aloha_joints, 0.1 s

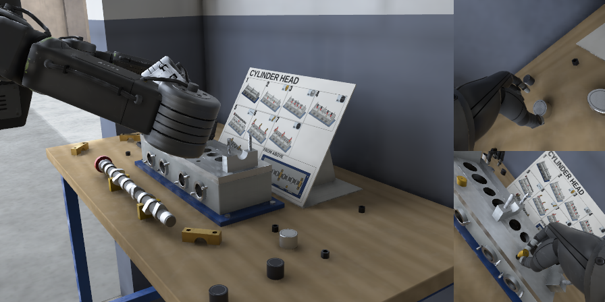R joints 60 44 -75 125 36 -78 62, 468 -91 131, 0 0 -100, 96 27 0, 5, tips 13 26 104, 14 49 105, 5 38 53, -9 36 47, -18 35 42. L joints 73 35 -91 53 60 -42 42, 699 309 56, 0 0 -100, -98 -17 0, 36, tips 12 -6 105, 12 -73 105, 5 -36 62, -8 -33 55, -18 -32 50. Torso joints 782. Base. Camera 4 -1003 442, 49 82 -30, 85 -52 -3
[1.274, 0.617, -1.593, 0.919, 1.053, -0.729, 0.741, 0.45, 0.012, -0.006, 0.105, 0.012, -0.073, 0.105, 0.005, -0.036, 0.062, -0.008, -0.033, 0.055, -0.018, -0.032, 0.050, 1.043, 0.777, -1.314, 2.179, 0.624, -1.362, 1.090, 0.06, 0.013, 0.026, 0.104, 0.014, 0.049, 0.105, 0.005, 0.038, 0.053, -0.009, 0.036, 0.047, -0.018, 0.035, 0.042, 0.782, 0.000, 0.000, 0.000]

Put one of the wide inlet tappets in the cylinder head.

[1.229, 0.583, -1.597, 0.849, 1.051, -0.671, 0.729, 0.40, 0.012, -0.009, 0.105, 0.012, -0.068, 0.105, 0.005, -0.036, 0.062, -0.008, -0.033, 0.055, -0.018, -0.032, 0.050, 1.063, 0.783, -1.362, 2.172, 0.612, -1.333, 1.115, 0.00, 0.014, 0.036, 0.101, 0.015, 0.038, 0.101, 0.005, 0.038, 0.053, -0.009, 0.035, 0.047, -0.018, 0.035, 0.042, 0.782, 0.000, 0.000, 0.000]
